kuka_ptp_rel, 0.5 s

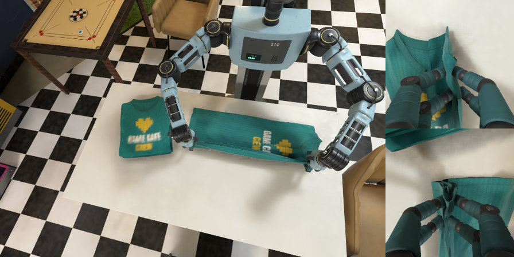R joints 75 45 -81 74 87 -98 -151, 506 -285 57, -25 1 -97, -97 0 25, 0, tips 18 -7 129, 19 9 129, -19 2 126, -19 -16 128. L joints 72 44 -75 73 -96 100 28, 508 292 57, -25 -1 -97, 97 0 -25, 0, tips 19 7 130, 19 -8 130, -19 5 127, -19 20 129. Torso joints 660. Base. Camera 870 -95 1064, -39 -17 -91, -21 97 -10

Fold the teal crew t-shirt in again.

R: PTP_REL {A1 -0.67, A2 -7.80, A3 -0.81, A4 -13.79, A5 -1.33, A6 0.67, A7 -5.97}
L: PTP_REL {A1 0.28, A2 -7.51, A3 -1.44, A4 -13.78, A5 -1.40, A6 -1.11, A7 -6.13}
